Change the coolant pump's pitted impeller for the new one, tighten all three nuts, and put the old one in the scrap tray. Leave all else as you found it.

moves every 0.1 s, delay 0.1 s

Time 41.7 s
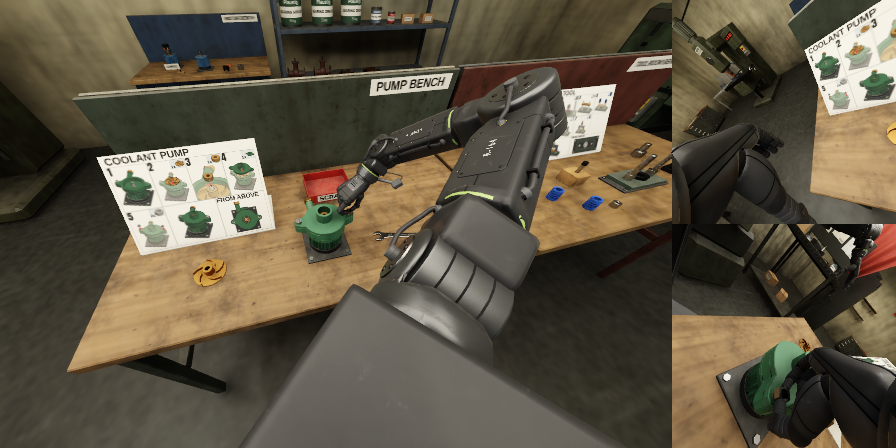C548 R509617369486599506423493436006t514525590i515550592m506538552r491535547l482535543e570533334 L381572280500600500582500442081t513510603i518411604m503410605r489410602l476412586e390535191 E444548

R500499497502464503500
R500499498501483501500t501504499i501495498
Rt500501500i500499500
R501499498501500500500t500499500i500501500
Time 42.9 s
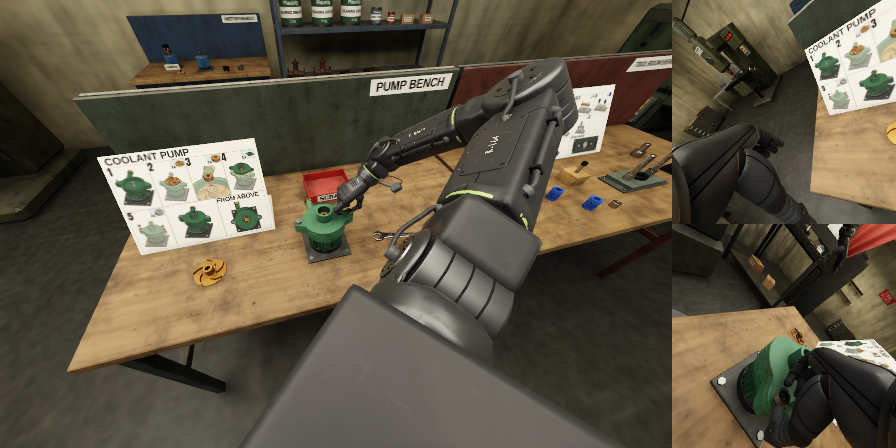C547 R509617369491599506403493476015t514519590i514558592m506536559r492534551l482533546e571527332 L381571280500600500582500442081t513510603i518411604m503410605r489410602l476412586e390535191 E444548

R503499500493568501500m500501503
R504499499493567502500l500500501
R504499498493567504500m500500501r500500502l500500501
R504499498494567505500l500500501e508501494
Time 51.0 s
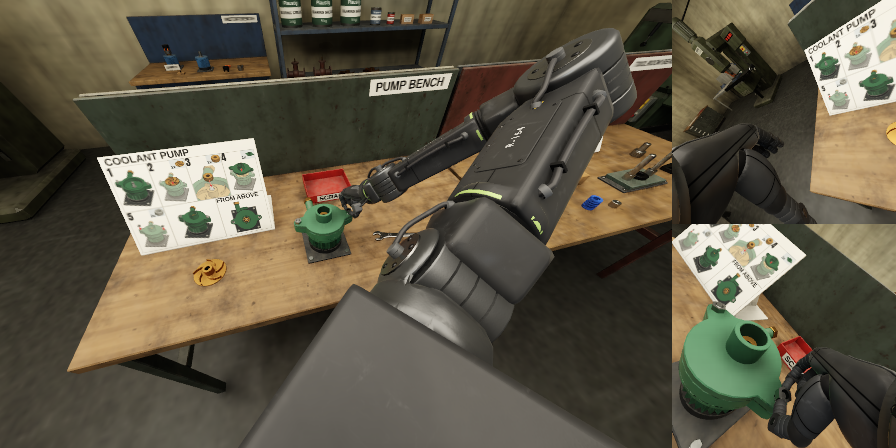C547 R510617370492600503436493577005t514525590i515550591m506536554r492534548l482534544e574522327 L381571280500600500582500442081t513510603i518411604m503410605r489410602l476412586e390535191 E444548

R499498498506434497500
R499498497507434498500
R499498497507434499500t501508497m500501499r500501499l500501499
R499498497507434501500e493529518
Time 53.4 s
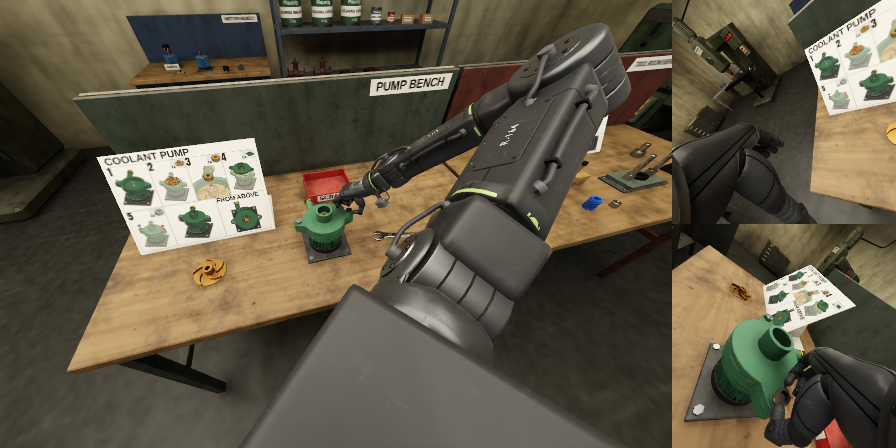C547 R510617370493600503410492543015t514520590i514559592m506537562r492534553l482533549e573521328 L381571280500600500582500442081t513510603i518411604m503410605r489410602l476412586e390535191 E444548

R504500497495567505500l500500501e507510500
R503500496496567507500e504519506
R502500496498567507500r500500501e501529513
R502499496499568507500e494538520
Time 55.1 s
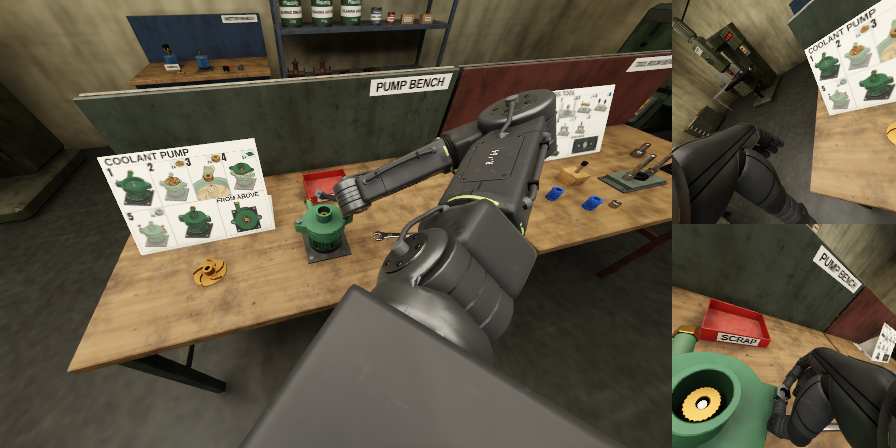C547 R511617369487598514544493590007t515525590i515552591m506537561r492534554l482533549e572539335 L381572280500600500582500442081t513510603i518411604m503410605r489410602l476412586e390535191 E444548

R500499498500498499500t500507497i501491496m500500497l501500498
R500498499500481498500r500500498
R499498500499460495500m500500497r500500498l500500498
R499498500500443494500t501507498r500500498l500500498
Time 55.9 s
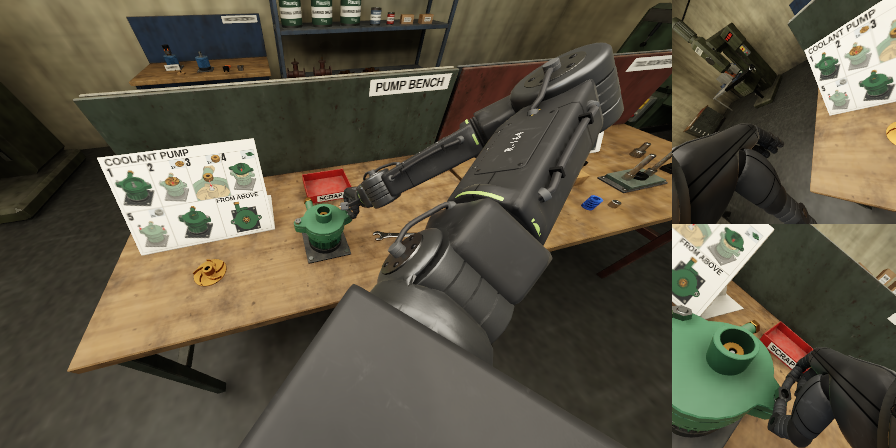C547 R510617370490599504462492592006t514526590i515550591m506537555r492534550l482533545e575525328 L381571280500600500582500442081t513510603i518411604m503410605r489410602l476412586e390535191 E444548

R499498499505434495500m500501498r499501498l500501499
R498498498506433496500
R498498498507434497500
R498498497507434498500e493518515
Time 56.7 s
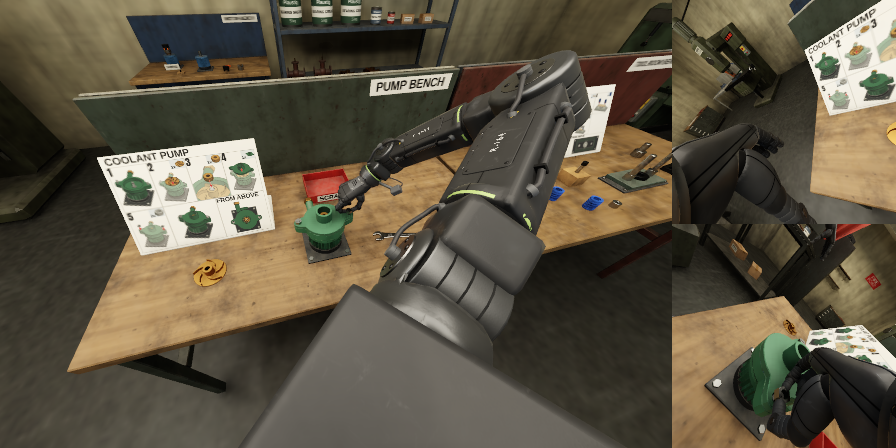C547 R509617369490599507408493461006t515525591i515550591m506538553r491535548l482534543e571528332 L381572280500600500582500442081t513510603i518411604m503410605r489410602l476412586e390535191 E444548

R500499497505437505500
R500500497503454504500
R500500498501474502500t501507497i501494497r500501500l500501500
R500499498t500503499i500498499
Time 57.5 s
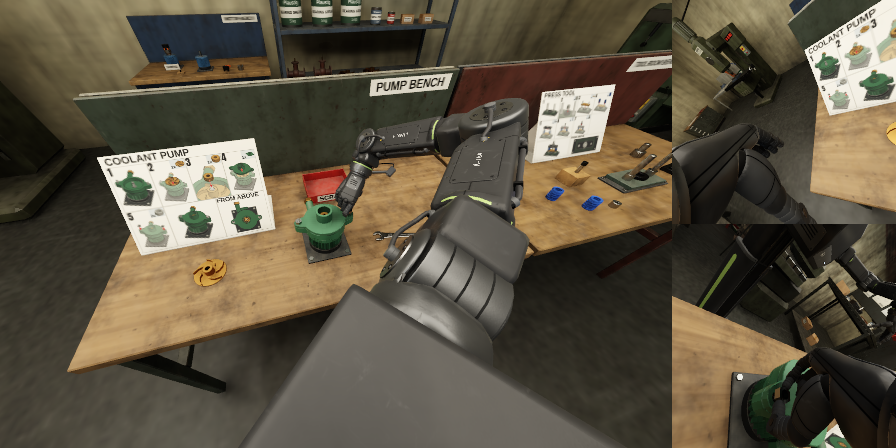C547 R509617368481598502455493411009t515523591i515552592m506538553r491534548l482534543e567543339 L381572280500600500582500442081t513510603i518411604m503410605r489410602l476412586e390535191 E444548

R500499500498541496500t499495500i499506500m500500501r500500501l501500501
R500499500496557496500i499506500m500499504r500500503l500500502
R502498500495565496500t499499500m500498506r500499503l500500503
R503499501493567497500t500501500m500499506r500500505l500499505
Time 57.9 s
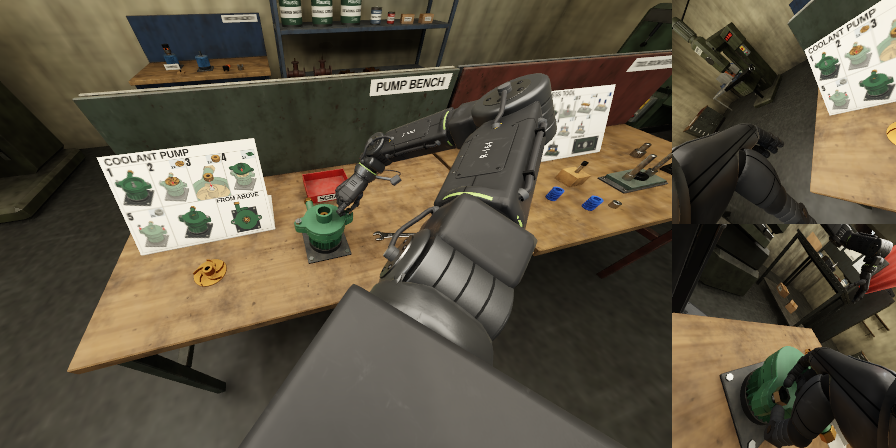C547 R509617369487599506420493441016t514519591i514557592m506537555r492534550l482533545e569535336 L381572280500600500582500442081t513510603i518411604m503410605r489410602l476412586e390535191 E444548

R503499501493568499500m499500505r500500504
R503499501493568500500m499500504l501500503
R503499500493568501500r500500502
R504499499493568503500m500500501
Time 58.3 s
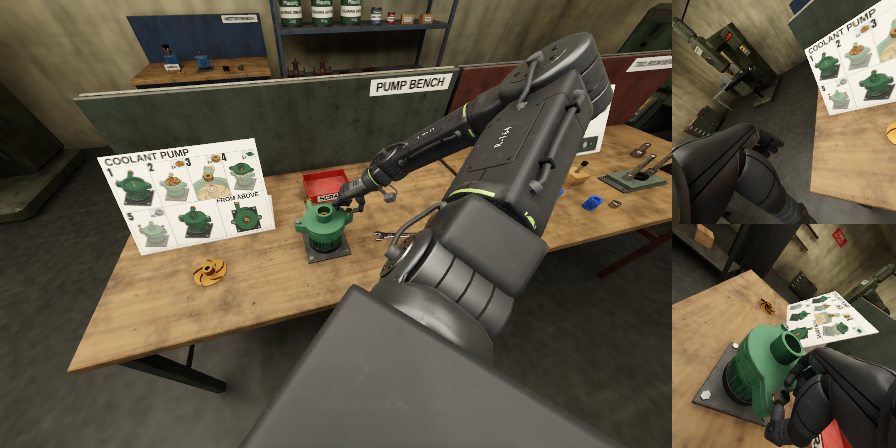C547 R509617370494600505401493515015t514520591i514558592m505536562r492534554l482533549e572524330 L381572280500600500582500442081t513510603i518411604m503410605r489410602l476412586e390535191 E444548

R504499498494567504500r500500501l500500501e509498491
R504499497495567505500e508506496
R503499497496567506500e505514503
R502500496497567507500
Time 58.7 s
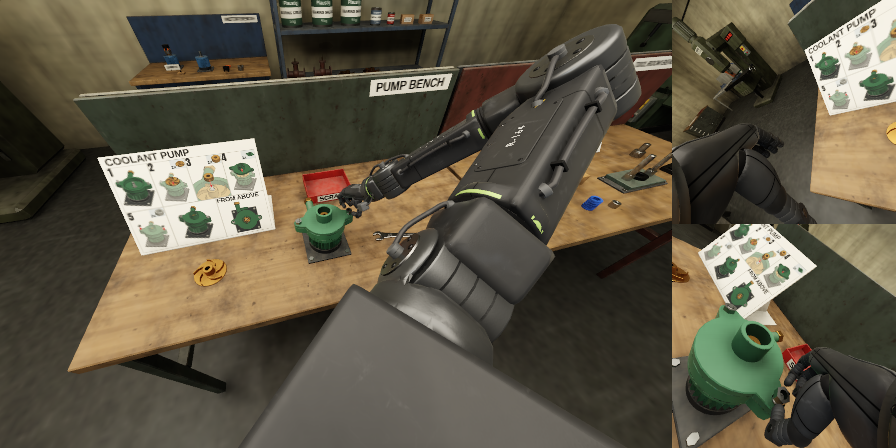C547 R510617370491600503442493581015t514520591i514558592m505536562r492534555l482533550e575521326 L381572280500600500582500442081t513510603i518411604m503410605r489410602l476412586e390535191 E444548

R502500495498567507500
R501500495500567507500
R501499495501565506500
R501499495502547504500
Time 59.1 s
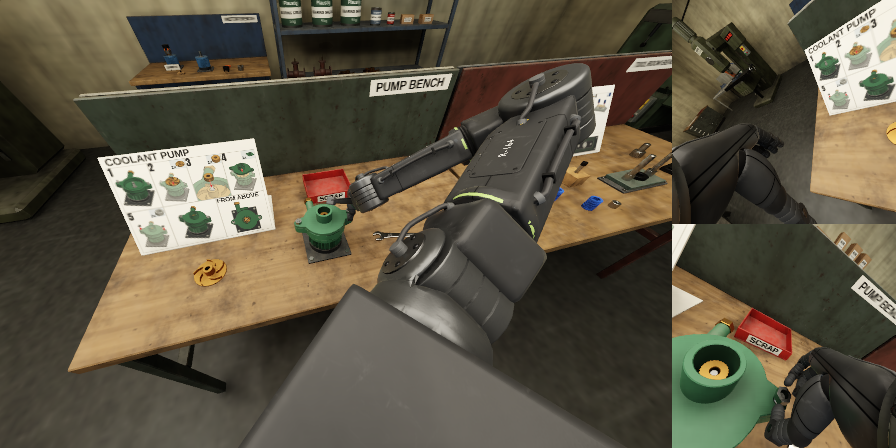C547 R511617370487599509516493598015t514520591i514558592m505536562r492534555l482533550e575531330 L381572280500600500582500442081t513510603i518411604m503410605r489410602l476412586e390535191 E444548

R501499496501525502500t500502500i500498500
Rt501505500i501495500
R500499498500501500500i501495500
Ri501495500
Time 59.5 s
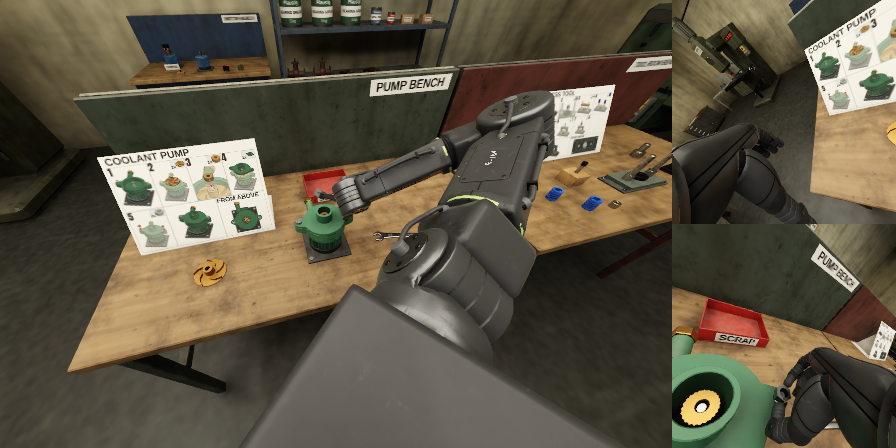C547 R511617369488598514546493589011t514523591i515555592m505536562r492534555l482533550e572540335 L381572280500600500582500442081t513510603i518411604m503410605r489410602l476412586e390535191 E444548

R500499499500498500500t500502500i500495500
Rt500502500i500497500
Rt500498499i500499499
Rt500501499i501496498l500500499
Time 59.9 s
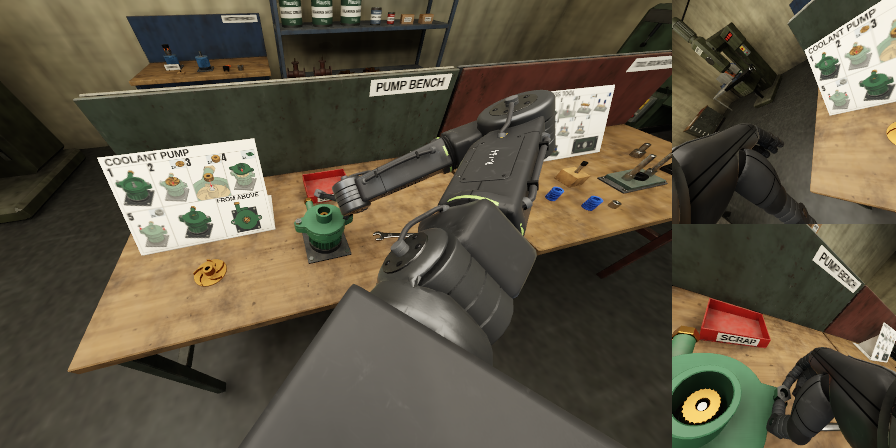C547 R511617369487598514544493589007t515525591i515552592m505536562r492534555l482533550e572539335 L381572280500600500582500442081t513510603i518411604m503410605r489410602l476412586e390535191 E444548

R500500498t500505497i501493496m500500497r500500498l500500498
Rt500507497i501491496l501500498
R500499498r500500497l501500498
R500499499500490499500t501507498i502491496m500500497l501501498
R500498500500470497500r500500498
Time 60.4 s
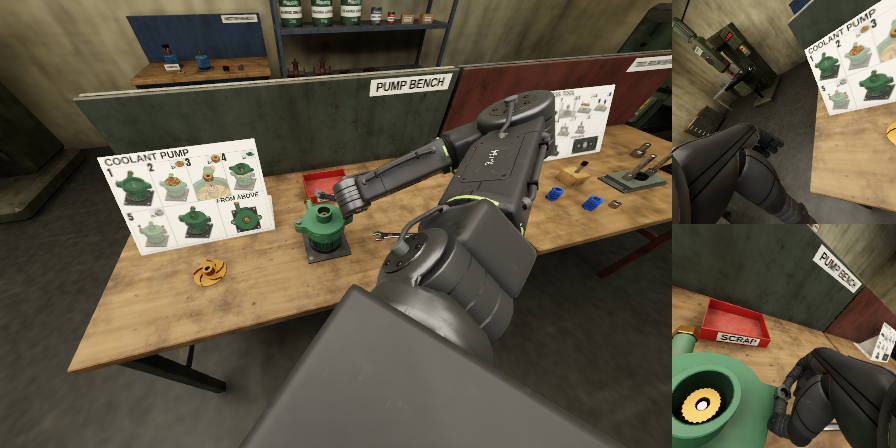C547 R511617369487598513544493590005t515526589i515551591m505536559r492534553l482533548e572539335 L381572280500600500582500442081t513510603i518411604m503410605r489410602l476412586e390535191 E444548

R500498500500450494500m500500497r500500498l500500498
R499498500500439493500m500500497r500500498l500500498
R499498500501435492500
R499498500502434493500t501507497m500500498r500500498l500500498
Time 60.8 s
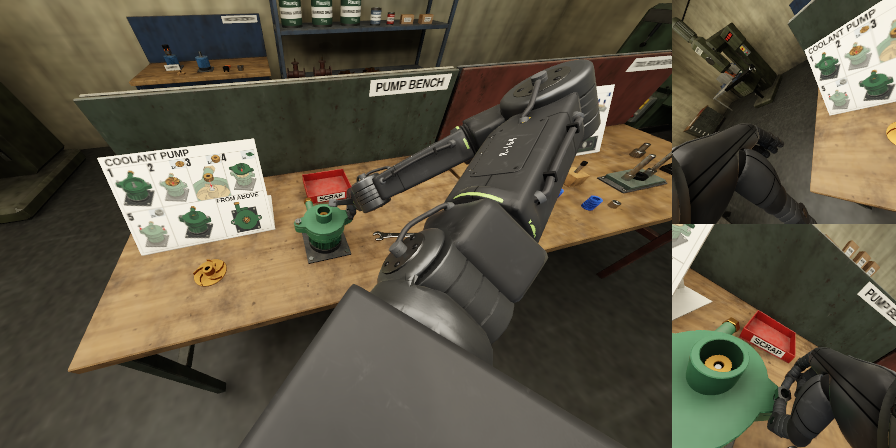C547 R510617370488599506490493599005t515526590i516550591m505537555r492534550l482534545e575530330 L381572280500600500582500442081t513510603i518411604m503410605r489410602l476412586e390535191 E444548

R498498499503434494500
R498498499504434495500
R498498498506433496500m500501499r500501499l500501499
R499498498507433497500
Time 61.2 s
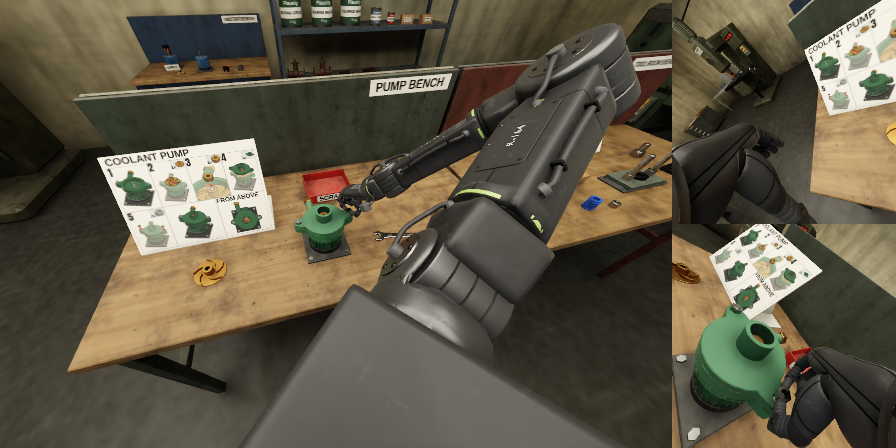C547 R510617370493600503423493563005t515525590i516550591m505537554r492534549l482533544e574521326 L381572280500600500582500442081t513510603i518411604m503410605r489410602l476412586e390535191 E444548

R499498497507434498500e494515512
R499499497507434499500
R499499497507435500500r500501499l500501499
R499499497507435502500
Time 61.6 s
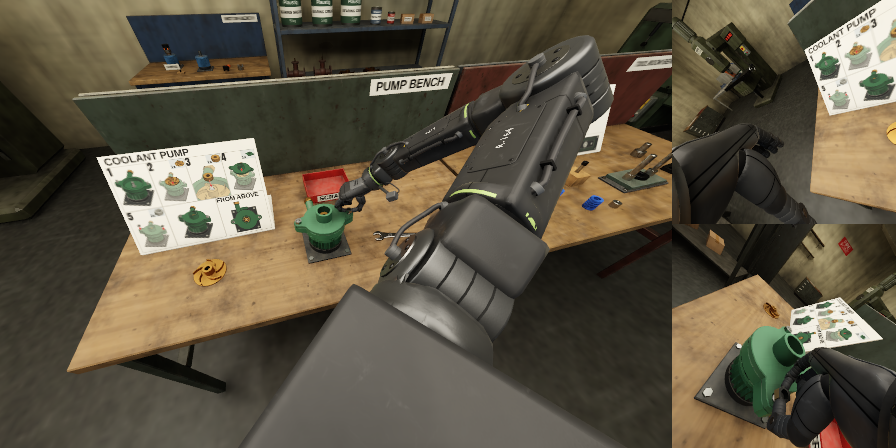C547 R509616369491599506402493480006t515525590i516550592m505538553r492535548l482535543e572526331 L381571280500600500582500442081t513510603i518411604m503410605r489410602l476412586e390535191 E444548

R499499497506434503500
R500499497505434504500
R500500497504444504500
R501500498502464503500
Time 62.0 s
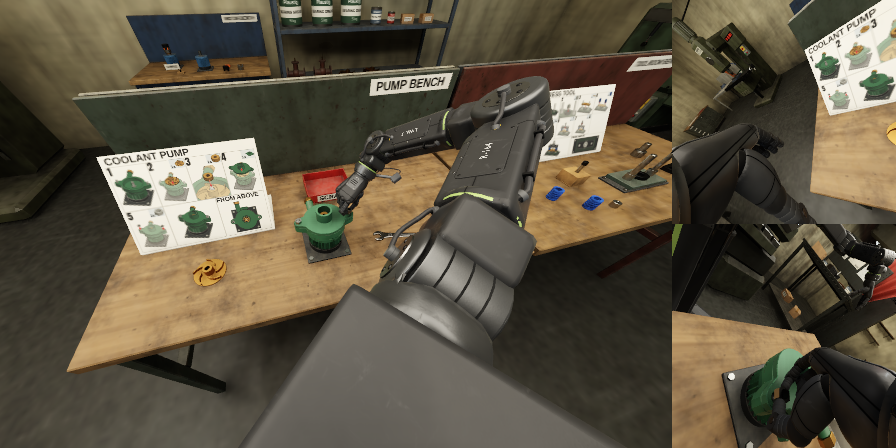C547 R509616369484599504437493423006t515525590i516550592m505538553r492535547l482535543e569536336 L381571280500600500582500442081t513510603i518411604m503410605r489410602l476412586e390535191 E444548

Rt500504498i500496498
R500499498t500501500i500499500
R500499498500500500500t500499500i500501500
R500499498500502500500t500498500i500501500
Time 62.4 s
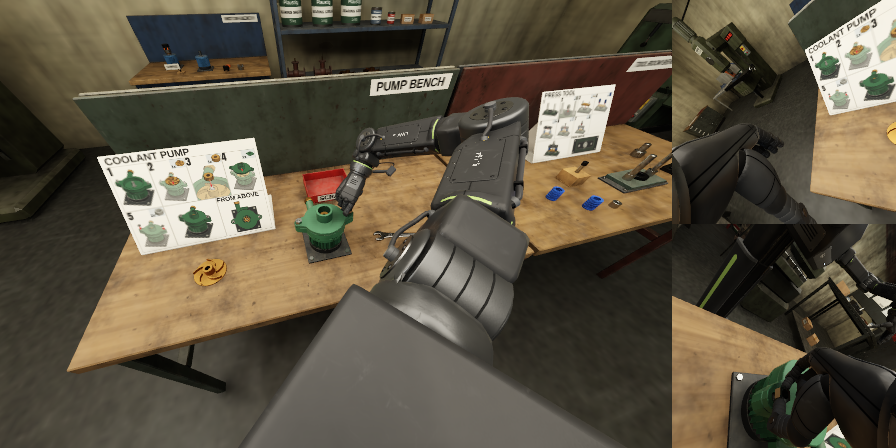C547 R510616369481598501456493411007t515525590i515551592m505538553r492535547l482535542e567543339 L381571280500600500582500442081t513510603i518411604m503410605r489410602l476412586e390535191 E444548

R500499498500512499500t500497500i500502500
R499499498499532497500t500497500i500502500
R500498499497550496500t499495500i499506499m500499503r500499502l500499501
R501498500495562496500m500500505r500499505l500498504
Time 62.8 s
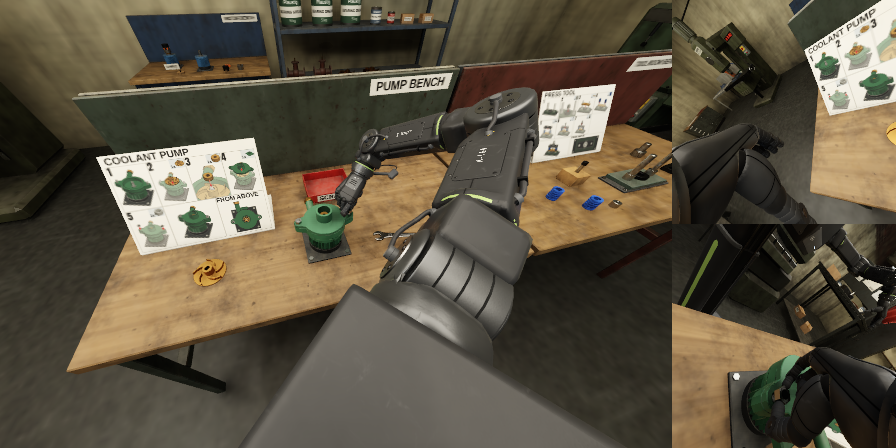C548 R509617368484599504438493422011t515522590i515553592m505538553r492535547l482535543e568540338 L381571280500600500582500442081t513510603i518411604m503410605r489410602l476412586e390535191 E444548

R502498501494566497500t499498500i499504500m500500505l500499503
R503499501493568498500t500501500m500500505l501499505
R503500500493568499500m500500504r500500502
R504500500493568501500m500499503l501499503
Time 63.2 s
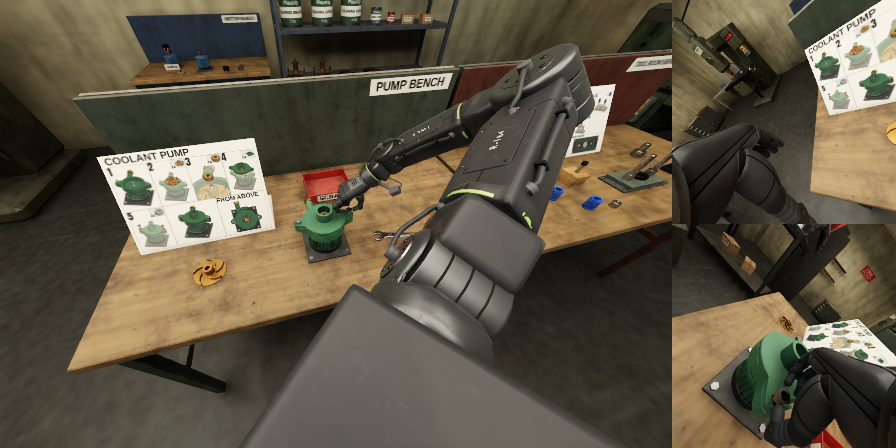C547 R509616369492600506401493486016t514519590i514558592m505537559r492534552l482533547e571526332 L381571280500600500582500442081t513510603i518411604m503410605r489410602l476412586e390535191 E444548

R504499499493567502500m500500502r500500502
R503499498493567504500l500500501
R503499498494567505500r500500502l500500501e508501494
R503500497495567505500
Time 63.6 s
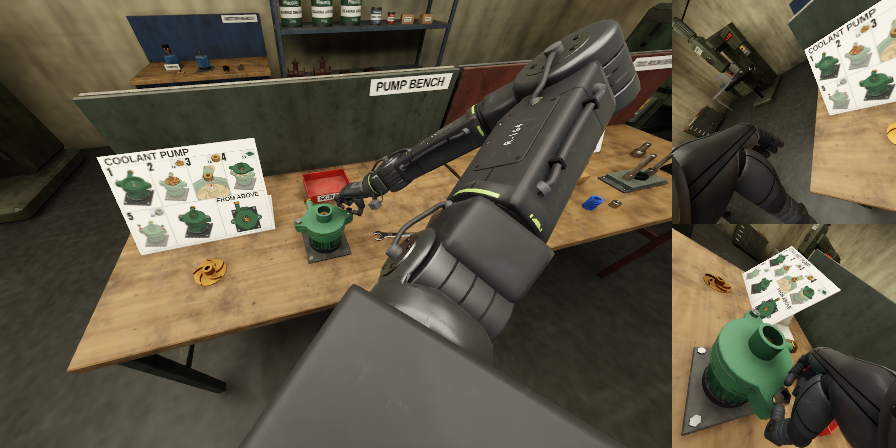C547 R510617370493600503420493560015t514520590i514558592m505537562r492534554l482533549e574521327 L381571280500600500582500442081t513510603i518411604m503410605r489410602l476412586e390535191 E444548

R503500497496568506500
R503500496498568507500
R503499496499567507500
R502499495501567507500
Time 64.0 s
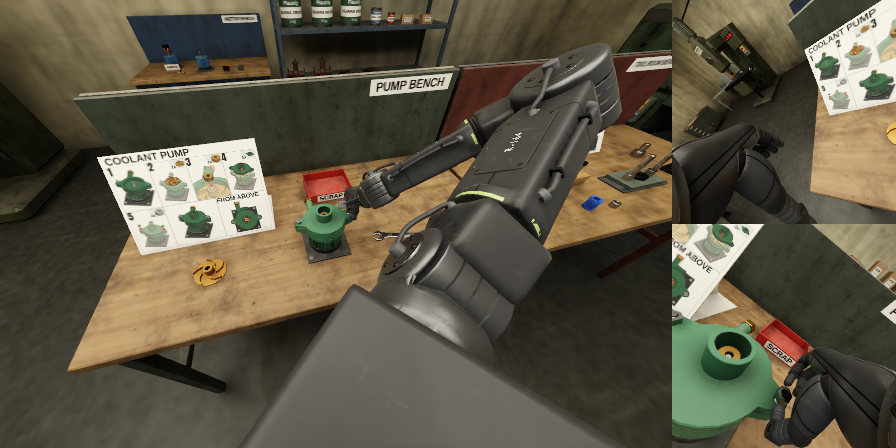C547 R511617370488599505487493599015t514520590i514558592m505537562r492534555l482533550e575526328 L381572280500600500582500442081t513510603i518411604m503410605r489410602l476412586e390535191 E444548

R501499495501557505500
R500499496502536503500
R500499498501516501500t500505500i500495500
R500499498501504500500
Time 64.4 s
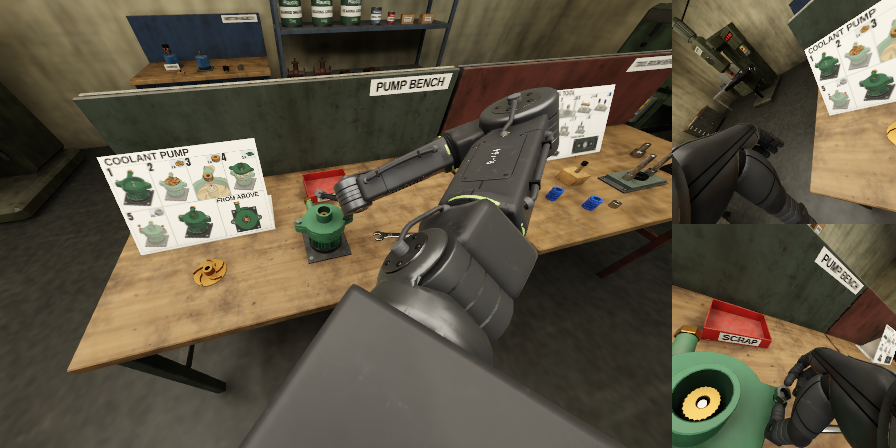C547 R511617369487598514545493589014t514521590i514557592m505537562r492534555l482533550e572539335 L381572280500600500582500442081t513510603i518411604m503410605r489410602l476412586e390535191 E444548

R501498498500499500500i500495500
Ri501495500
R500499499500498500500i501495500
Rt500502500i500499499
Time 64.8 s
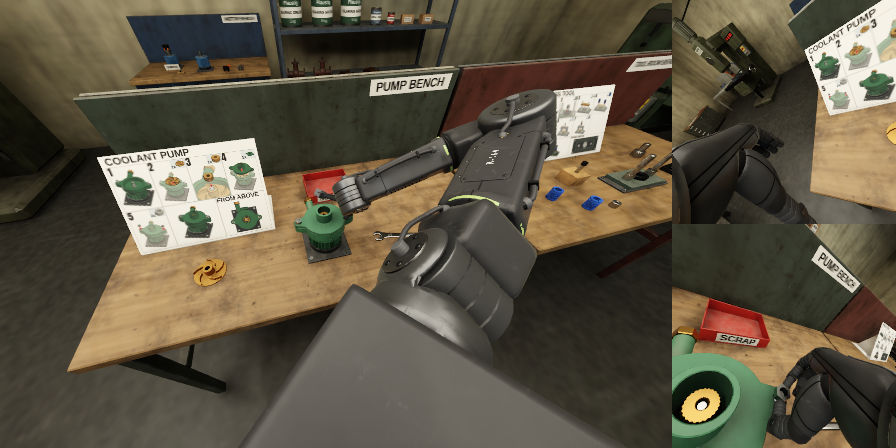C547 R511617369487598514545493589007t514525590i515553592m505537562r492534555l482533550e572539335 L381571280500600500582500442081t513510603i518411604m503410605r489410602l476412586e390535191 E444548

Rt500500499i500497498
Rt501503498i501494497m500500498r500500498l500500498
Rt501506497i502491496m500500497
Rr500500497l501500498
R500499498500498500500t501508498i502491496m500500497l501500498
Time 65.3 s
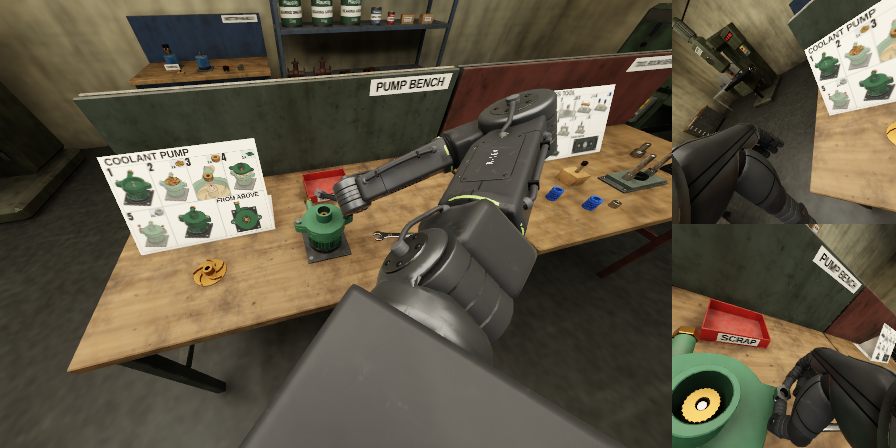C547 R511617369487598514544493590006t515526590i515551592m505537560r492534554l482533549e572539335 L381572280500600500582500442081t513510603i518411604m503410605r489410602l476412586e390535191 E444548

R500498499500482498500i501491496r500500498
R499498500500463497500t501507497m500500497r500500498l500500498
R499497501500448495500r499500498l500500498
R499496500500442495500
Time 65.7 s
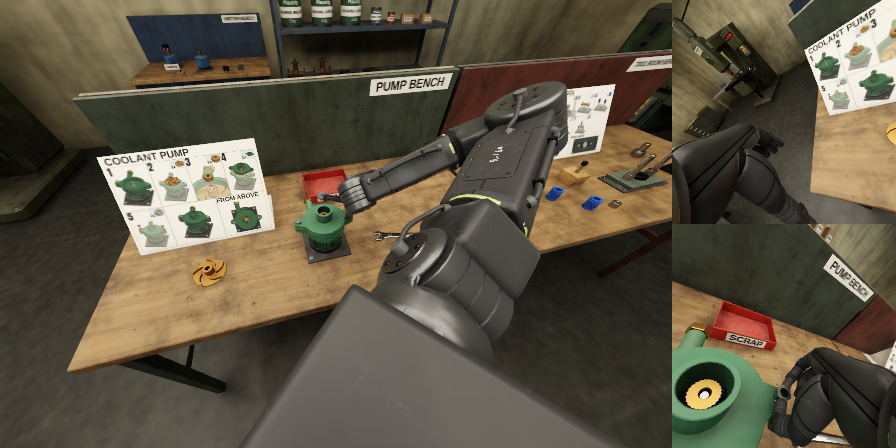C547 R511617369487598511528493596005t514526590i515550592m505537557r492534551l483533547e574535333 L381572280500600500582500442081t513510603i518411604m503410605r489410602l476412586e390535191 E444548

R499496500501440495500m500500498r500500498l500500498
R498496500501439495500
R498497499502439496500
R498497499503439496500m500501498r500501498l500501499
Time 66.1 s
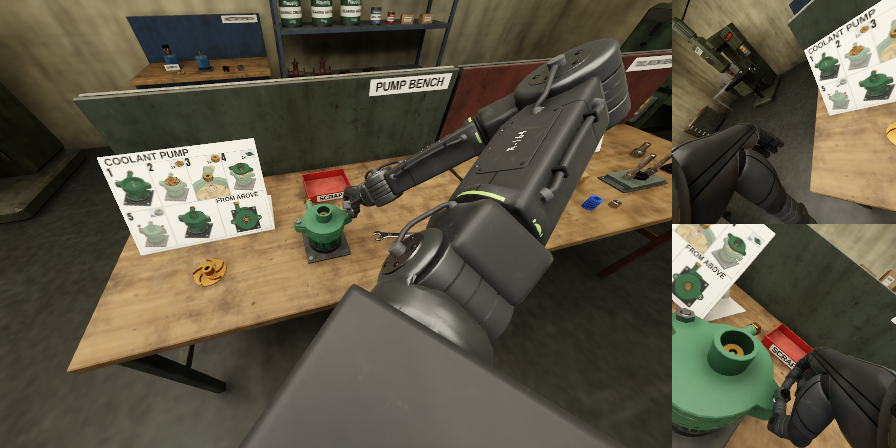C547 R510617370488599503460493591006t514526590i515550592m505537555r492534549l482533544e575523326 L381571280500600500582500442081t513510603i518411604m503410605r489410602l476412586e390535191 E444548

R498497498504439497500
R498497498504439498500e490504511
R498498498504440499500
R499499497504440499500
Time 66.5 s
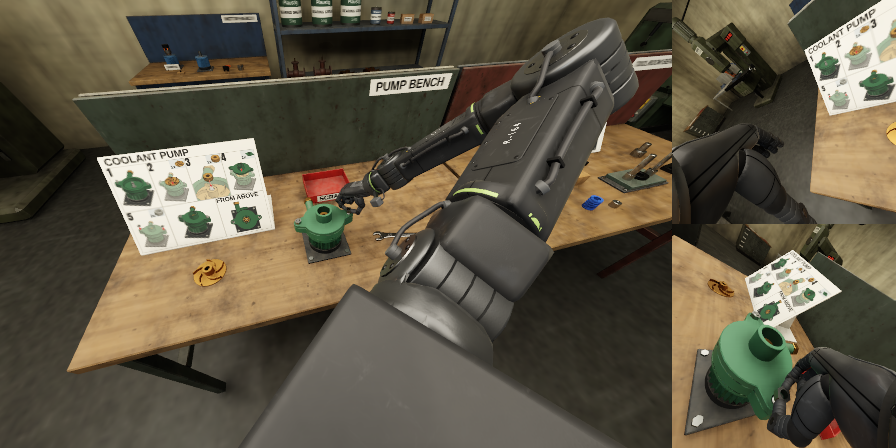C547 R510616370492600500409493542006t515525590i515550592m505538553r492535548l482534543e572520327 L381571280500600500582500442081t513510603i518411604m503410605r489410602l476412586e390535191 E444548

R500500498505440500500t501508497r499501499l500501499
R500500498505440501500
R500499498505440502500
R501499498504442502500
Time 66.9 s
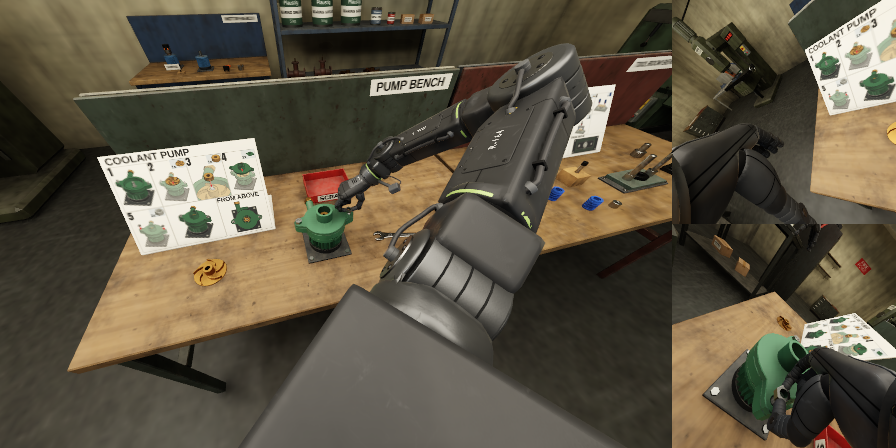C547 R509616369492600501404493472006t515525590i515550592m505538553r491535547l482535543e570528333 L381572280500600500582500442081t513510603i518411604m503410605r489410602l476412586e390535191 E444548

R500496498502458501500
R500493498501477500500
R500491498
R500490498
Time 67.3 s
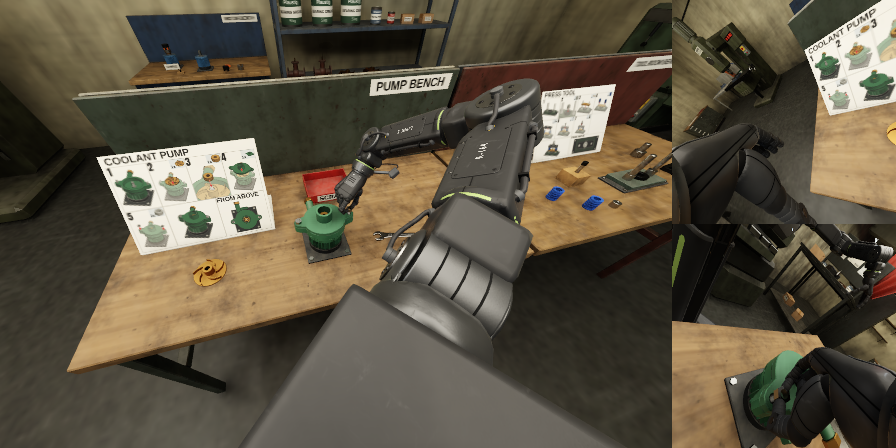C547 R510615369491600499433493426006t515525590i515550592m505538553r491536547l482535542e567537338 L381572280500600500582500442081t513510603i518411604m503410605r489410602l476412586e390535191 E444548

R501492498
hold
hold
hold
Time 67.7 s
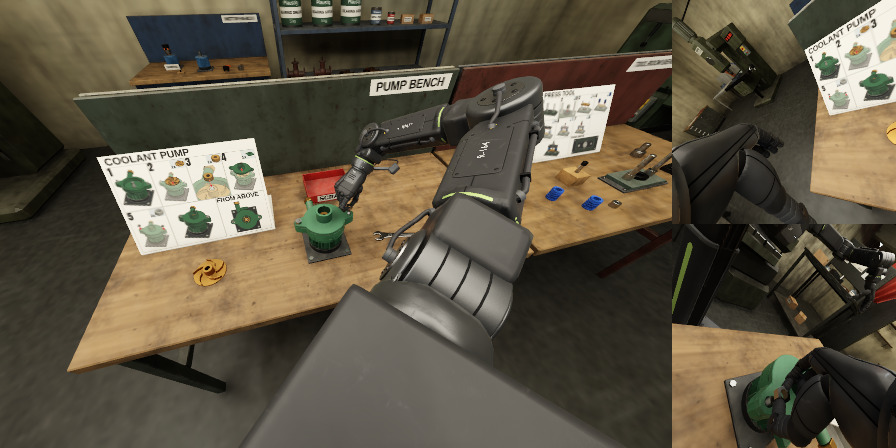C547 R510613369491600499433493426006t515525590i515550592m505538553r491536547l482535542e567536338 L381571280500600500582500442081t513510603i518411604m503410605r489410602l476412586e390535191 E444548

hold
R501495499500503500500
R505492500500507500500
R516492507500513500500
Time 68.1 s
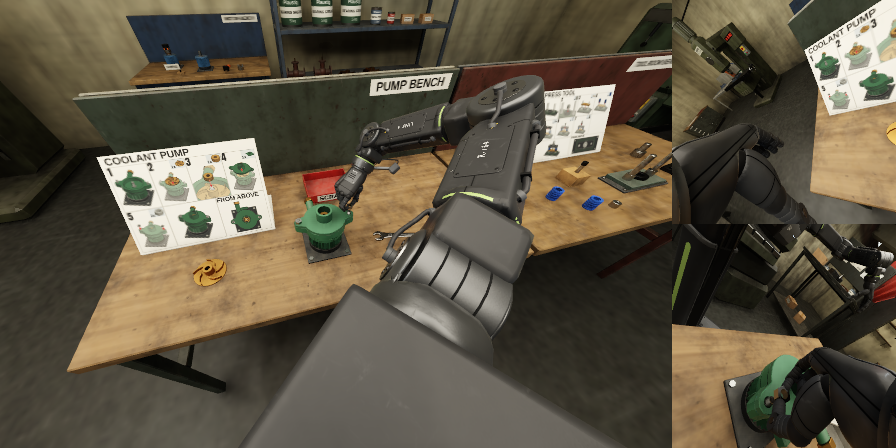C547 R510612369491600499432493427006t515525590i515550592m505538553r491536547l482535542e567536337 L381571280500600500582500442081t513510603i518411604m503410605r489410602l476412586e390535191 E444548

R529494514500520500500
R543497523499527500500
R553498528499532500500
R559499531499535499500
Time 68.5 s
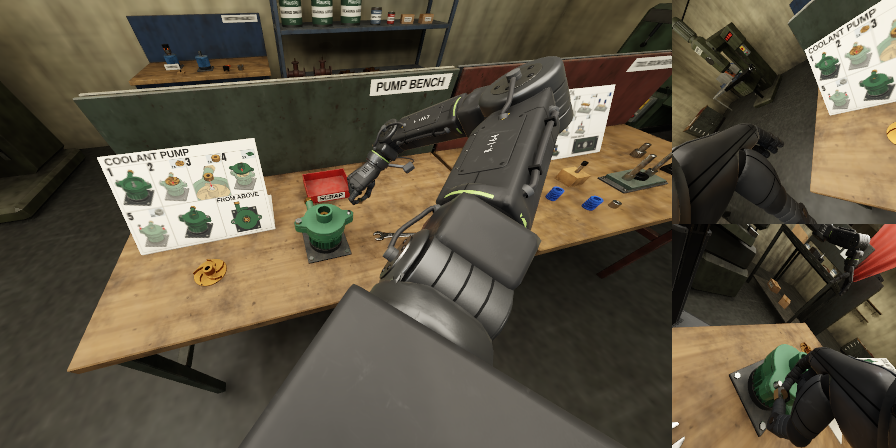C547 R522611376491600501414492450006t515525590i515550592m505538553r491536547l482535542e570529333 L381571280500600500582500442081t513510603i518411604m503410605r489410602l476412586e390535191 E444548

R560499532499536499500
R559502530499537499500
R556508528499537499500
R548523524499538499500
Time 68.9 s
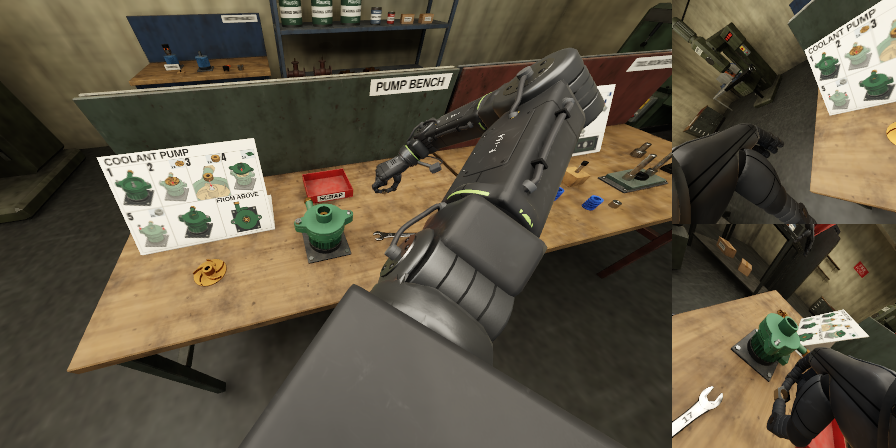C547 R542611387492600503401492490006t515525590i515550592m505538553r491536547l482535542e573528330 L381571280500600500582500442081t513510603i518411604m503410605r489410602l476412586e390535191 E444548

R538538519499539499500
R530551513499539499500
R524558510499538500500
R520559507499535500500
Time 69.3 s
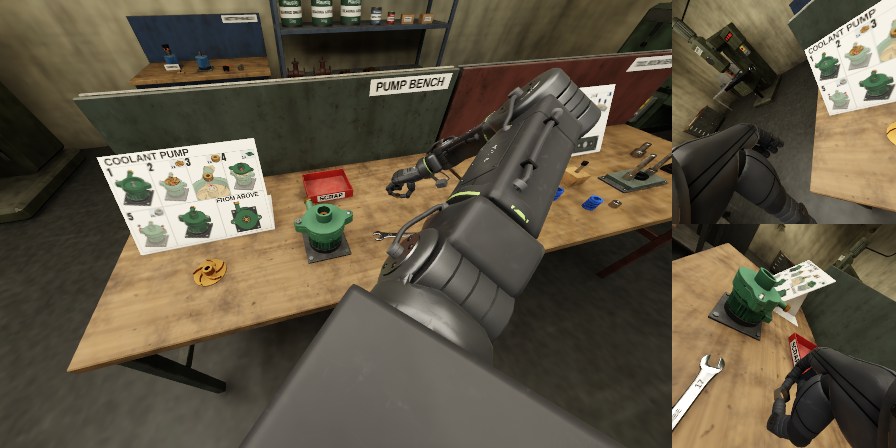C547 R553624392493600504405492530006t515525590i515550592m505538553r491536547l482535542e574532331 L381571280500600500582500442081t513510603i518411604m503410605r489410602l476412586e390535191 E444548

R516556506499532500500
R512547505500526499500
R509536504500519499500
R505526502500511499500
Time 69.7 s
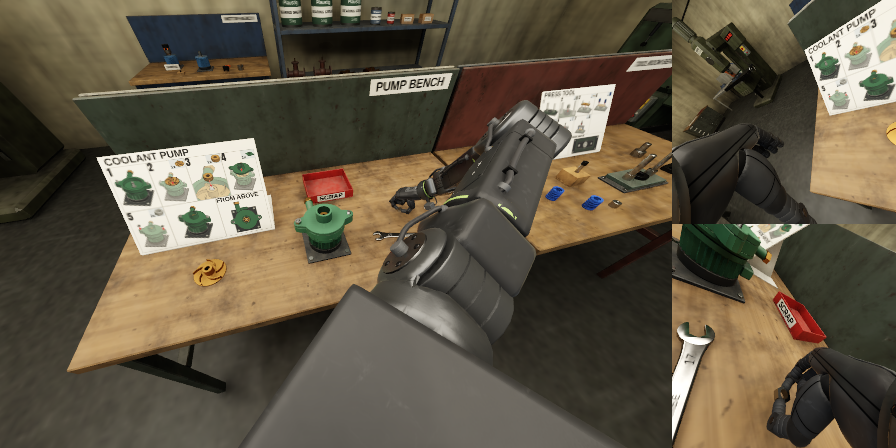C547 R559643395494600504423493563006t515525590i515550592m505538553r491536547l482535542e574545334 L381571280500600500582500442081t513510603i518411604m503410605r489410602l476412586e390535191 E444548

R501518500t500509496r500501500
R499511499
hold
hold
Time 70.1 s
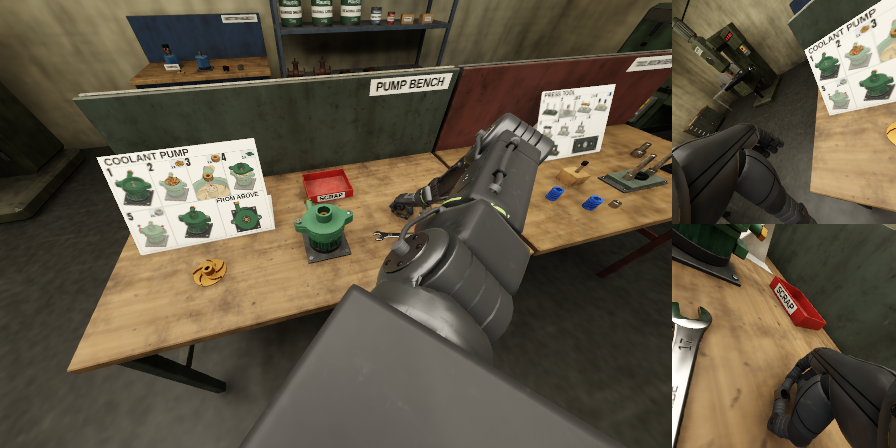C547 R559648396495600505426493566006t514526590i515550592m505538553r491536547l482535542e573548335 L381571280500600500582500442081t513510603i518411604m503410605r489410602l476412586e390535191 E444548

hold
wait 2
R500500499
hold
hold
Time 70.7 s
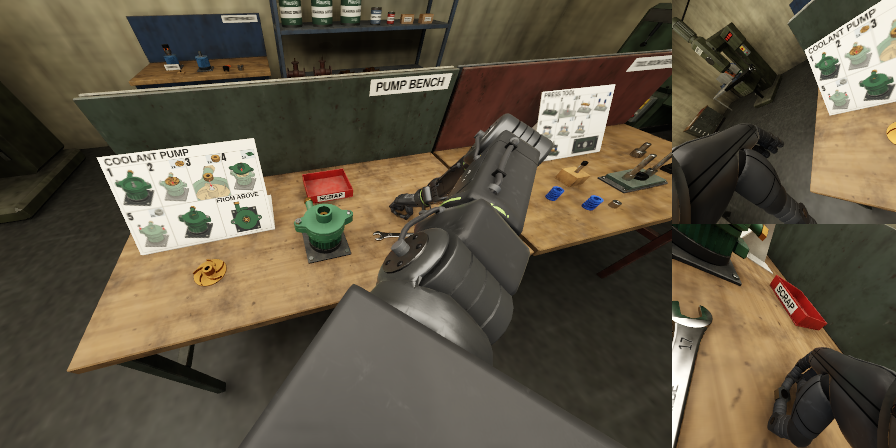C547 R559648396495600505425493566006t514526590i515550592m505538553r491536547l482535542e573548335 L381571280500600500582500442081t513510603i518411604m503410605r489410602l476412586e390535191 E444548

R500500498500501500500t500504498i501496498
Rt500500501i500499500
Rt500499500i500501500
R500500499500501500500t500498500i500501500
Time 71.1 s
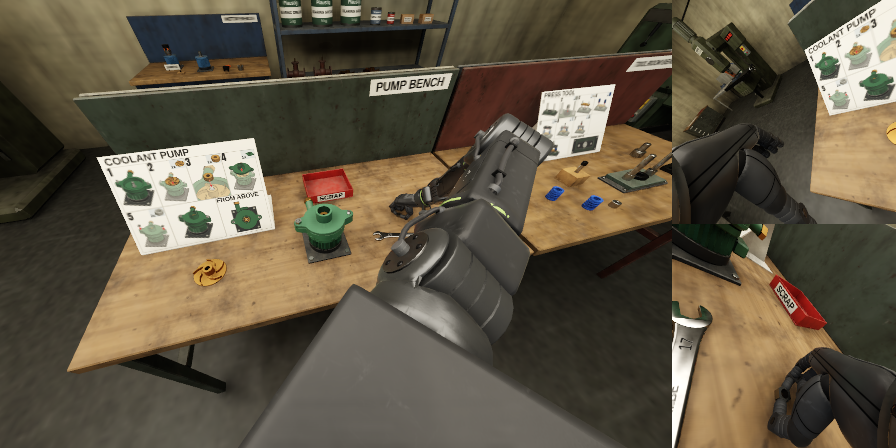C547 R559648396495600505426493567006t514526590i515551592m505538553r491536547l482535542e573548335 L381571280500600500582500442081t513510603i518411604m503410605r489410602l476412586e390535191 E444548

Rt500497500i500502500
Rt500496500i500503500
Rt500494501i499508500m500499503r500499503l500498502
Rt499493501i498508500m500500505l500498504
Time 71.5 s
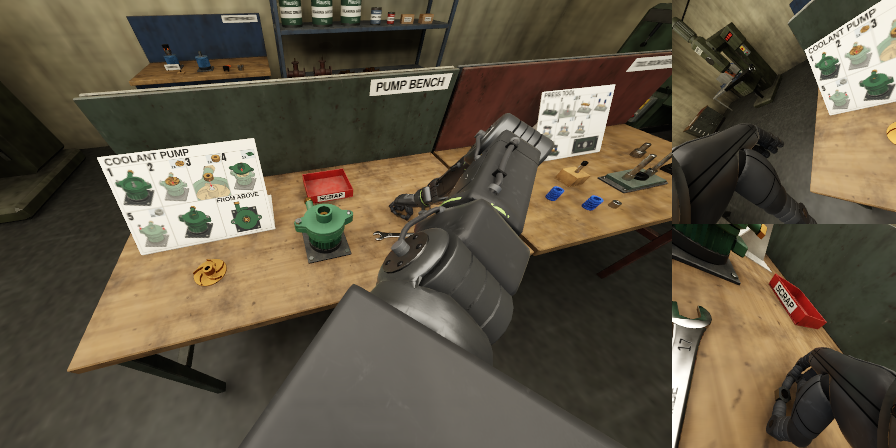C547 R559648396495600505426493567010t514523589i515552592m505538553r491536547l482535542e573548335 L381571280500600500582500442081t513510603i518411604m503410605r489410602l476412586e390535191 E444548

Rt499494501i498507499m500500505r500498506l500499503
R500497498t500495502i500501500m500500505r500500503l501500505
R500491498m500499504r500501503
R498481497i500498500m500499504r500500502
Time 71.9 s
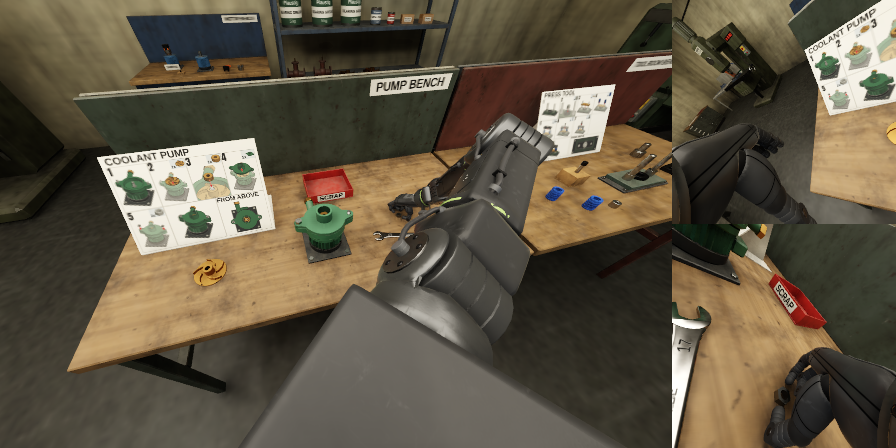C547 R559648396495600504426493567019t513518590i514561591m505537558r491535552l482533546e573548335 L381572280500600500582500442081t513510603i518411604m503410605r489410602l476412586e390535191 E444548

R494470496t500502500r500500502
R489458494t500504499i500499500l500500501
R483448493t500504499r500499501
R480441492500501501500
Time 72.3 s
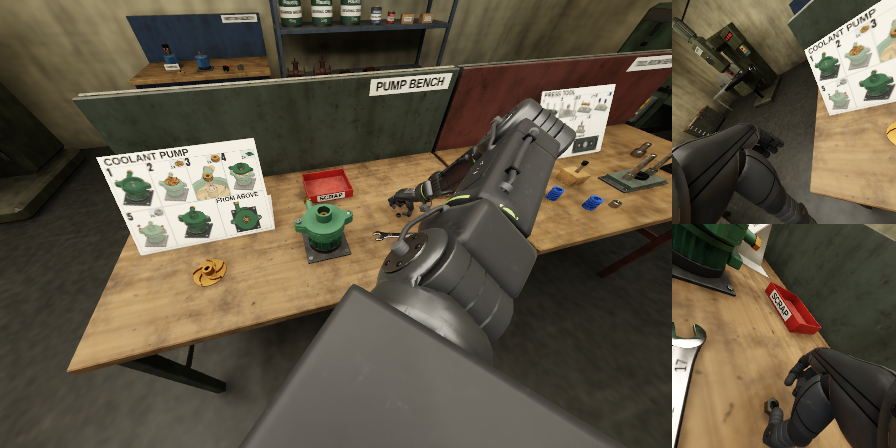C547 R557640395495600505427493568018t514517591i514559591m505536562r491535554l482533549e575540332 L381571280500600500582500442081t513510603i518411604m503410605r489410602l476412586e390535191 E444548

R479438491t500502500
R475439488500501500500t500501500r500499501
R469443486
R460453482
